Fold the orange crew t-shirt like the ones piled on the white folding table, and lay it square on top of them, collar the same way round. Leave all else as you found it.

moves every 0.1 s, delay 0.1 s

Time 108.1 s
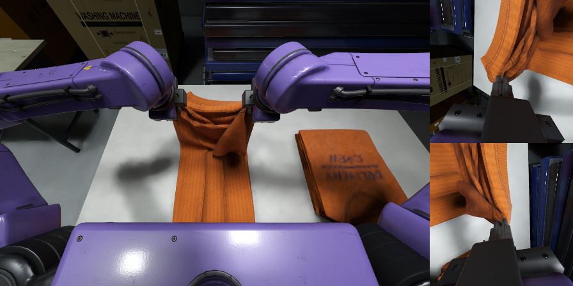C561 R524587321500585552500448585005e607538277 L471587323501585553500553415003e388554286 E500560

R500497493 L500497492
R500499496
R500499498
hold
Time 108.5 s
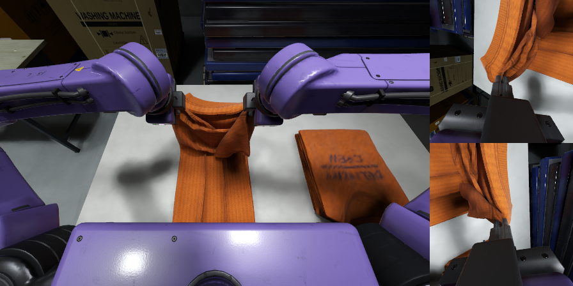C561 R524586319500585553500447585005e607537276 L471586320501585553499553415003e388553285 E500560

hold
R500500500
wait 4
L500500500 B497500500
B487500500
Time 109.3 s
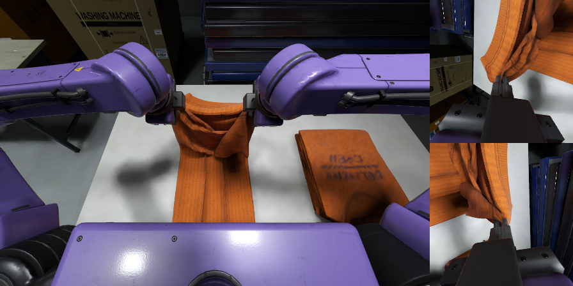C561 R524586319500585553500447585005e607537275 L471586320501585553500553415003e388553285 E500560

B471500500
B456500500
B449500500
B452500500
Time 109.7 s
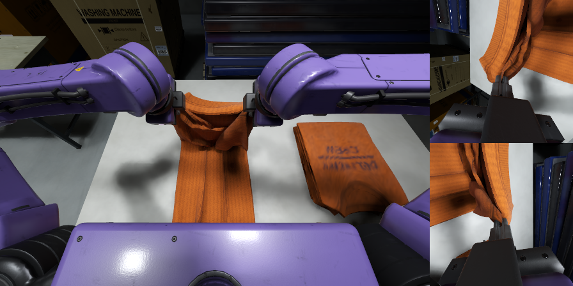C561 R524587319500585552500448585005e607537277 L471587320501585552500552415003e388553287 E500560

B462500500
B479500500
hold
hold
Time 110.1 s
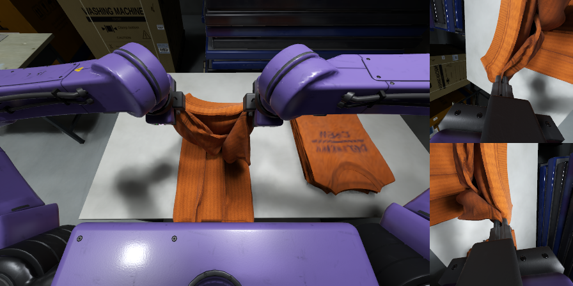C561 R524586319500585553500447585005e607537277 L471586320501585553500553415003e388553286 E500560

hold
hold
hold
hold
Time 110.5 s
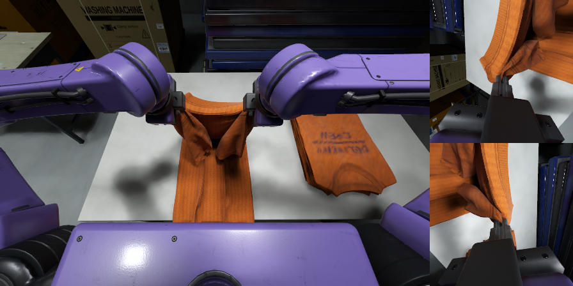C561 R524586319500585553500447585005e607537276 L471586320501585553500553415003e388553285 E500560

hold
hold
hold
hold
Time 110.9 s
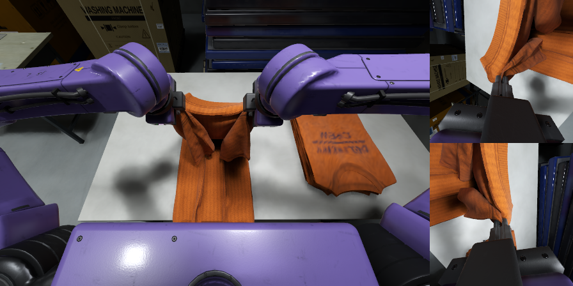C561 R524586319500585553500447585005e607537275 L471586320501585553500553415003e388553285 E500560

R500500501 L500500501 B499500500
R500500502 L500500502 B498500500
R500500504 L500500504 B497500500
R500499504 L500499504 B496500500
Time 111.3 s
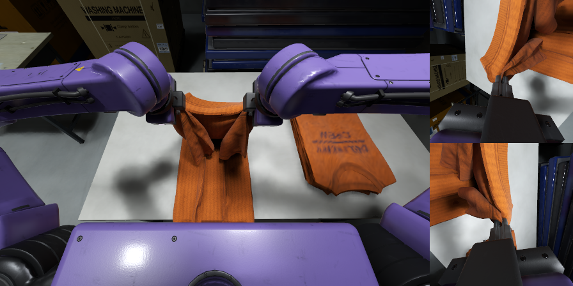C561 R524586319500585553500447585005e607537276 L471586321501585553500553415003e388553285 E500560

R500499505 L500499505 B495500500
R500499506 L500500506 B494500500
R500500508 L500500508 B493500500
R500500509 L500500509 B492500500
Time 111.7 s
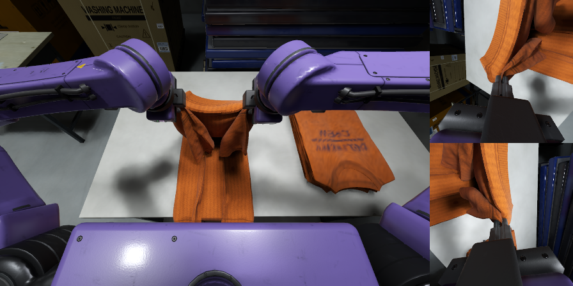C561 R524586321500585553500447585005e607538276 L471586323500585553499553415003e388554285 E500560

R500500510 L500499510 B492500500
R500499511 L500499510 B491500500
R500499512 L500500512 B490500500
R500500513 L500500513 B489500500
